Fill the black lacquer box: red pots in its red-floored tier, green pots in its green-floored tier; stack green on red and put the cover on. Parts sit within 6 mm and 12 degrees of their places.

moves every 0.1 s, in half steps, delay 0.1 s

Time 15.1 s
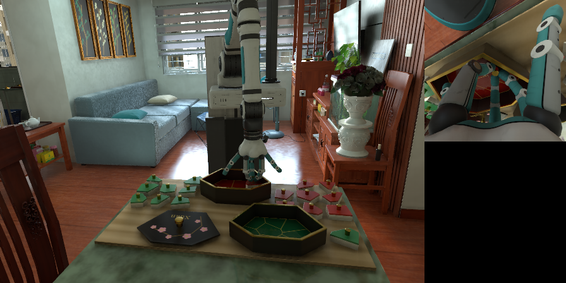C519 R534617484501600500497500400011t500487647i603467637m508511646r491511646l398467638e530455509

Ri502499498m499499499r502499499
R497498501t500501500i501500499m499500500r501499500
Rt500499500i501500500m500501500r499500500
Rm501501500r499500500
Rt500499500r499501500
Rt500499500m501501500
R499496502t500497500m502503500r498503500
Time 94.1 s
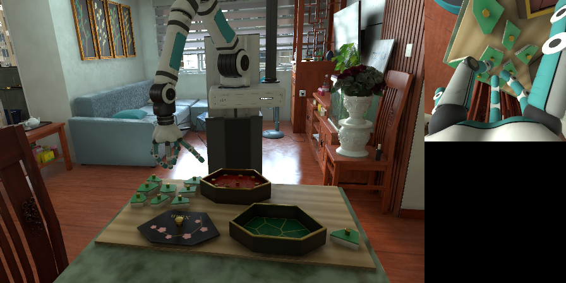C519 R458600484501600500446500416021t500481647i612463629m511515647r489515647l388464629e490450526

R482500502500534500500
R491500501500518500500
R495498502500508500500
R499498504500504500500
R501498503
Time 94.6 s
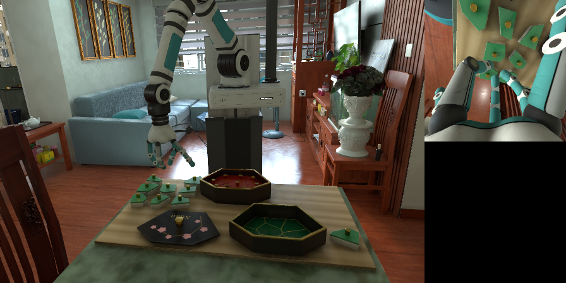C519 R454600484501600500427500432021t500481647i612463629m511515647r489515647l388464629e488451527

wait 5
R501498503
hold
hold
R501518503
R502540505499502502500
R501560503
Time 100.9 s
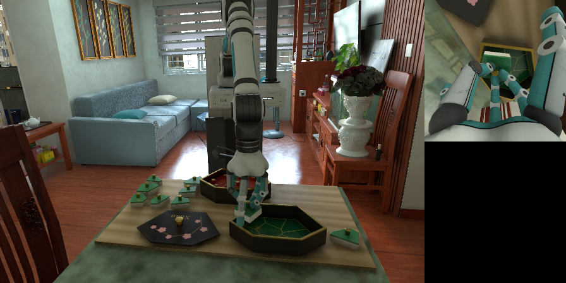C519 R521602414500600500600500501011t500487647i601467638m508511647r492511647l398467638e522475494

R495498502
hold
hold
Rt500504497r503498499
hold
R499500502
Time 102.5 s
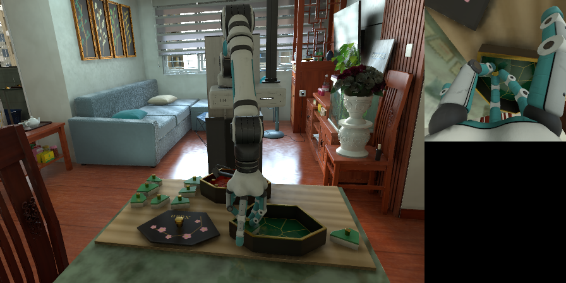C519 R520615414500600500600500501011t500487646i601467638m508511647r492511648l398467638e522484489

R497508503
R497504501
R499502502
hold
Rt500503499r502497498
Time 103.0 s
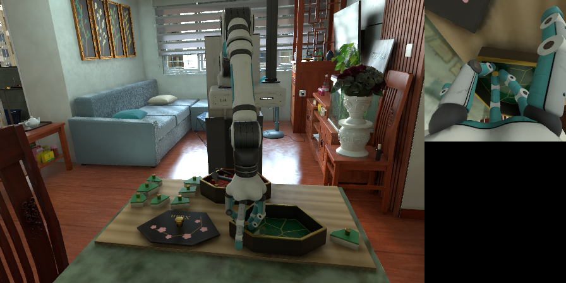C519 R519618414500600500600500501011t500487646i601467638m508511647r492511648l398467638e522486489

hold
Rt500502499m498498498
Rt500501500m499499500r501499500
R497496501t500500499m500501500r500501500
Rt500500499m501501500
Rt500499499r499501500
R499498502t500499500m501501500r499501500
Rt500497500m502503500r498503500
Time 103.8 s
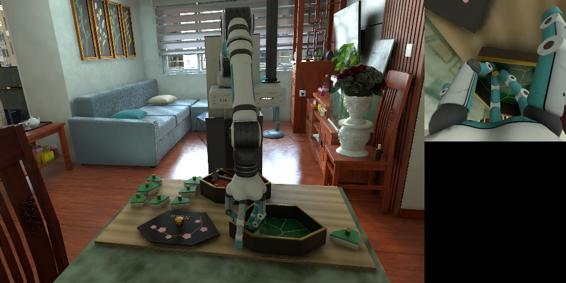C519 R519618414500600500600500501013t500486646i601467638m509512647r491512648l398467638e522485489

R499494502t500496500m502503500r498503500
R499476502t500497500i503499498m502503500r498504500l497499498
R497454503i507498495r499502499l493497495
R487436512i508497494l492497494
R475428523500502500500i507498494r500500499l493497494
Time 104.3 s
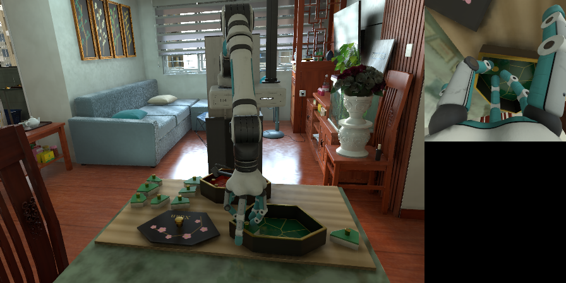C519 R519613414500600500600500501021t500482646i604466636m511515647r489516647l395466636e522482490

R455438539501506498500i505498496l495498496
R436458556501508498500i504499497m500499499
R418478571502510501500
R409492579502512501500l499500499
R406498582500512500500
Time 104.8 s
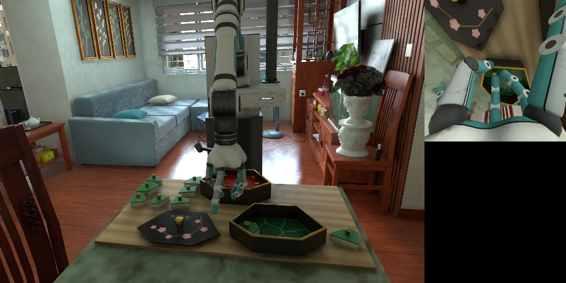C519 R505600426500600500600500496021t500482646i613463629m511515646r489515646l388463630e515466500

R405498584500512500500
R405498584502512501500
R406498582502512501500
R408500582502512501500
R408498582499512502500
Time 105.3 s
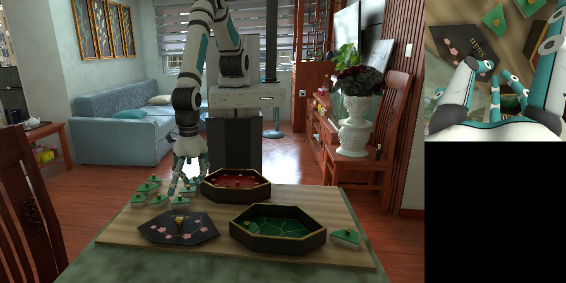C519 R479600449501600500599499484021t500482646i613463629m511514646r489515646l387463629e501458510

R407498584499512502500
R405498584502512501500
R406500582502512501500
R409498580501512503500
R417498575501512503500
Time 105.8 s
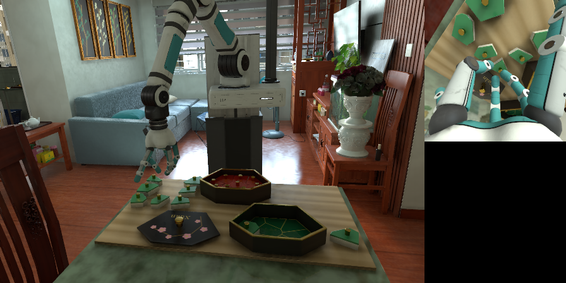C519 R453600472501600500596499472021t500482646i613463629m511514646r489515646l387463629e488455521

R429498564500510500500
R448498547500508500500
R465498532
R481498517501502503500
R490498509
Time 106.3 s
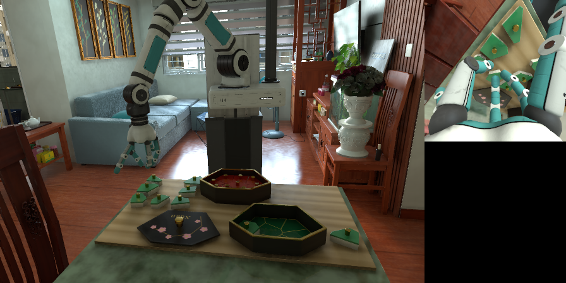C519 R435600487501600500594499465021t500482646i613463629m511514646r489515646l387463629e479455529

hold
hold
hold
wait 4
R504498501
hold
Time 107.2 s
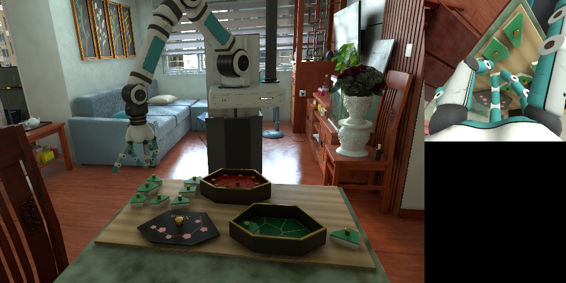C519 R434600488500600500593500464021t500482646i613463629m511514646r489515646l387463629e479455529

hold
hold
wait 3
R501518504
R501542504
R501560504
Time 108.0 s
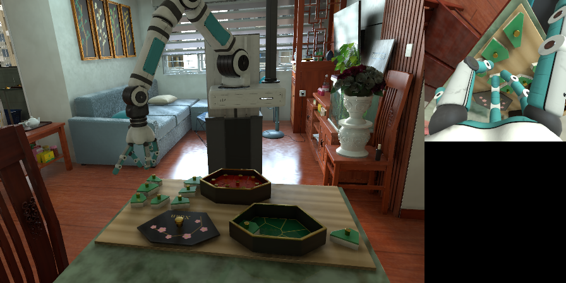C519 R434603488500600500593500464021t500482646i613463629m511514646r489515646l387463629e478456528

R501568504
R501562504
R501546503
R501528503
R501516503
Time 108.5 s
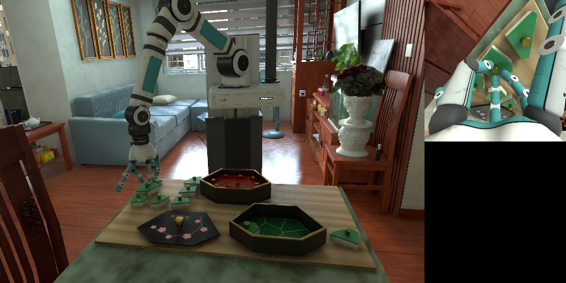C519 R434619489500600500593500464021t500482646i613463629m511514646r489515646l387463629e471467523

hold
R502500501
R502498501
hold
Rt500501500m499500500r500499500
Rt500504500m497497500r502496500
R501500503
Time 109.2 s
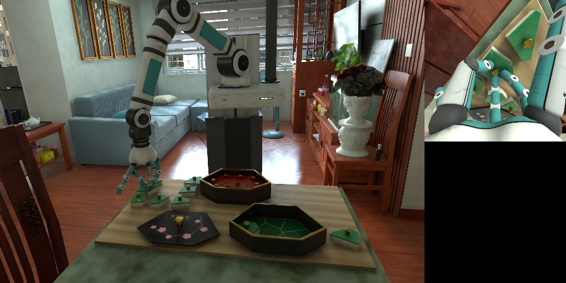C519 R434620488500600500593500464020t500482646i613463629m511515646r489515646l387463629e470468522

Rt500504500m498496500r503496500
Rt500504500m497496500r503496500
Rt500504500m497496500r503496500
Rt500501500m500499500r501499500
Rt500503498i499500501m498498498r502497498l503501503
R502496501500498500500i497501503r502497497l506502505
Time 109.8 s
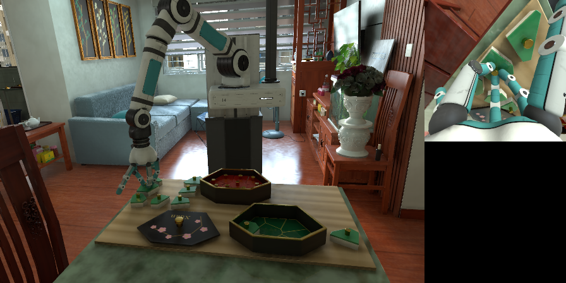C519 R434620489500600500593500464011t500486647i613463629m508511648r492511648l387463629e470468522

R502492501i496501504l506502505
R499482502i496501504l506502505
R499470502l505502504
R501448503
R504432499500502500500i499501501m499498499l504501503
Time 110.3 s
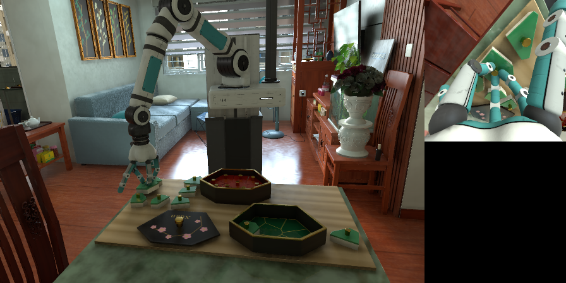C519 R434617488500600500594500465011t500486647i608465634m508511647r492511647l395466635e472466523

R514434490500512500500
R528448480501526498500
R547466461501544498500
R565482446500562500500
R575494437500572500500
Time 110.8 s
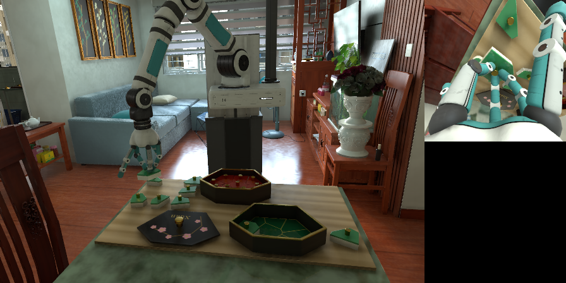C519 R440602483500600500585500447011t500486647i606466635m508511647r492511647l398467638e481456526

R580498435500574500500
R581498433500576500500
R581498433498576499500
R580498435498576499500
R580498435498578499500
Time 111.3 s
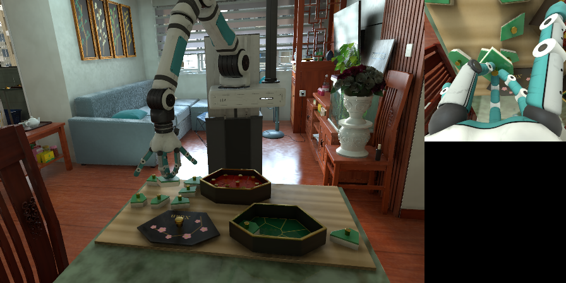C519 R462602465500600500529501404011t500486647i606466636m508511647r492511647l398467638e492457516

R578496434498578499500
R579496432499578497500
R581498431499578497500
R583498431498580499500
R583498431500580500500r501498499
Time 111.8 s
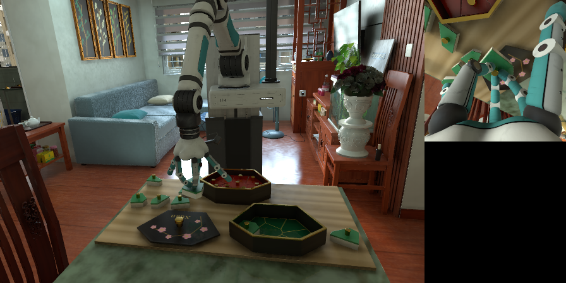C519 R484602445500600500456500410011t500486647i606466636m508511647r492511647l398467638e504460507

R581498431498580499500
R584498430498582499500
R586498428499584497500
R584498428498584499500
R584498428498582499500
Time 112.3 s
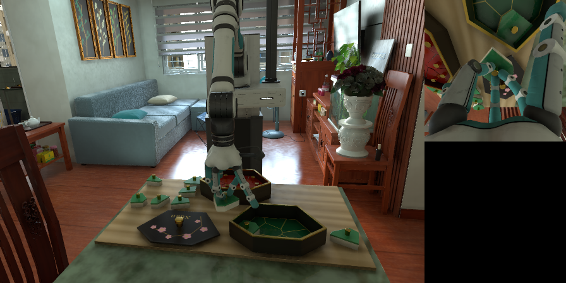C519 R508602425500600500405500467011t500486647i606466636m508511647r492511647l398467638e516468498

R581496433498578499500
R572496438498572499500
R554498453498556499500
R536498470499536497500
R519496483499520497500
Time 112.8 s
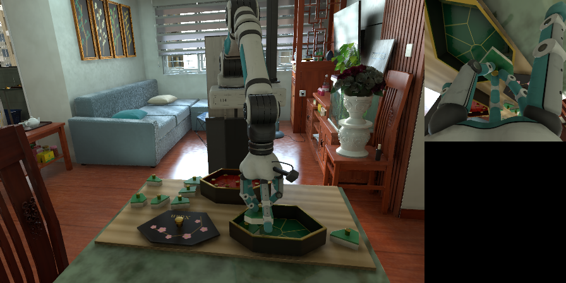C519 R529602408499600500406499535011t500486647i606466636m508511647r492511647l398467638e527480491

R509496493500510500500
R503498499500504500500
R500498500498502499500
hold
hold
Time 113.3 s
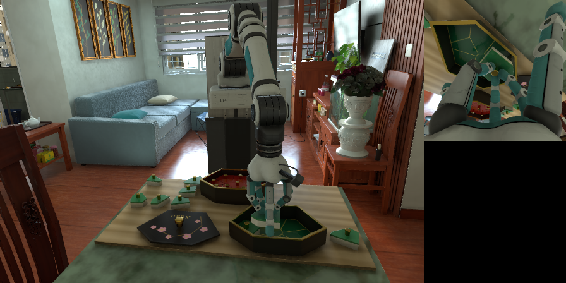C519 R532602405500600500411500545011t500486647i606466636m508511647r492511647l398467638e528482490

hold
hold
hold
R495496502
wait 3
R498512499
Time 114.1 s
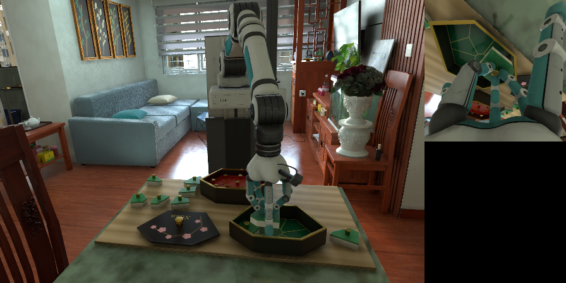C519 R532602405500600500411500545011t500486647i606466636m508511647r492511647l398467638e528482490

R496528499500502500500
R496534499
R497534501
R497538501
R497538503
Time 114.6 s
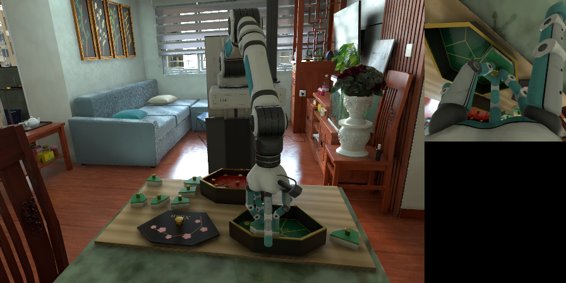C519 R531609404500600500411500546011t500486647i606466636m508511647r492511647l398467638e528487488

R492530504
R487518502
R489512502
R493510502
R495508502
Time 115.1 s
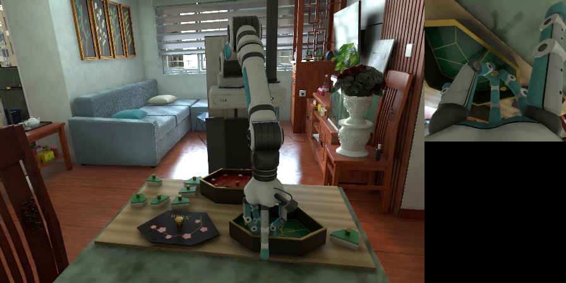C519 R529617404500600500411500546011t500486647i606466636m508511647r491511647l398467638e527493486

R497506503
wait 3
Rt500502499m499500500r501500500
Rt500499500i501500500m500501500r500500501
Rr500501500
Rt500499500m501501500r499501500
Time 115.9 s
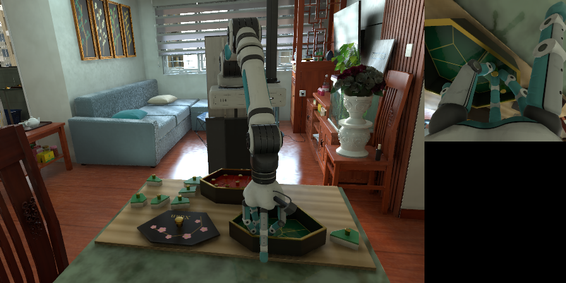C519 R529618404500600500411500546011t500486647i606466636m508510647r492511647l398467638e527494486

R497498501t500499500i500500501m501501500r498502500
Rt500498500i500499500m501501500r498502500
R499496502t500496500i499500501m502503500r498503500
R499476502t500496500i499500501
R497452503500502500500i502500498l497499498
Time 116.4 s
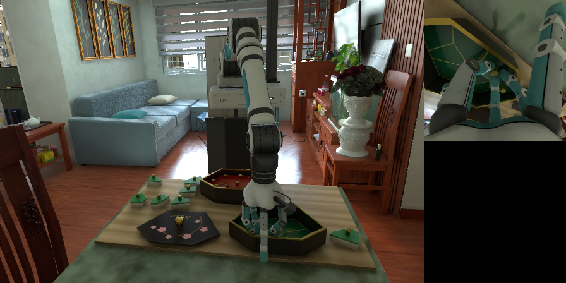C519 R529618405500600500411500546017t500483647i605466636m509513646r490513646l398467638e527494486

R486432510500506500500t500499500i505498496m501502500l493498495
R473424522500512500500l492497493
R451436536500524500500t500501500i504498496l493498494
R431456552500534500500i504499497l496499496
R414478565500542500500i504499497
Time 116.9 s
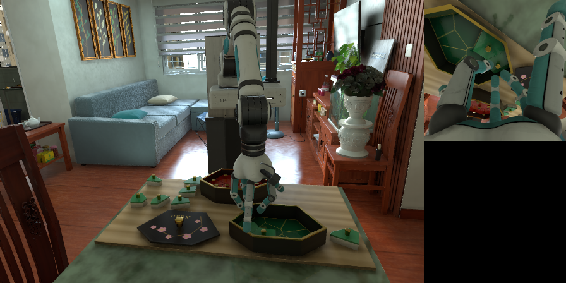C519 R521601410500600500419500558021t500481647i607465634m511515646r489514647l392465634e524479492

R405490573502548501500i507498493
R402498576503550499500i504499497
R399498577500550500500i503499497
R399498577500550500500
R399498577502550501500
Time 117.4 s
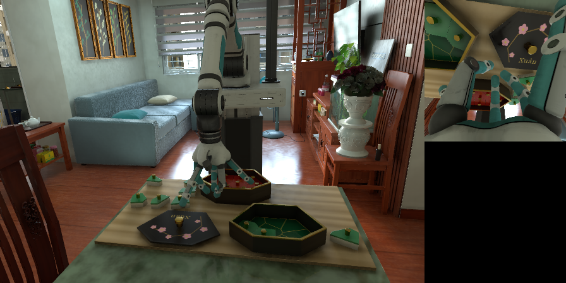C519 R494599430500600499453501588020t500482647i612464630m511515646r489514647l392465633e511466501

R402500576502550501500
R402498576502550501500
R401498578502550501500
R402498576499550502500
R411500568499544502500
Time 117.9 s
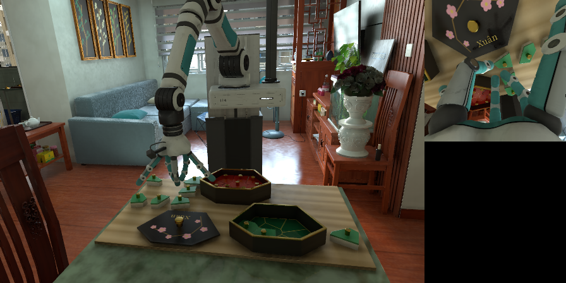C519 R467599451501600500501500600020t500482647i613464629m511515646r489514647l392465633e497460511

R422498560502538501500
R443498544502528501500
R464498530501518503500
R481498517501512503500
R490498509
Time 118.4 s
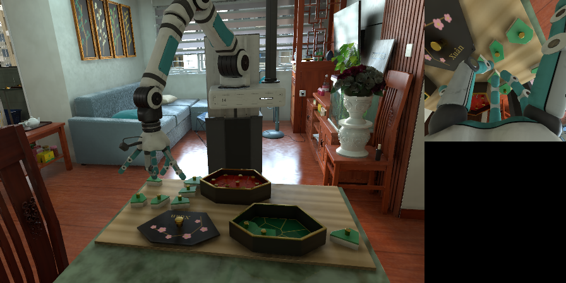C519 R450600464500600500529500596020t500482647i613464629m511515646r489514647l392465633e487459517

R496498505500502500500
hold
hold
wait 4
R504500501
hold
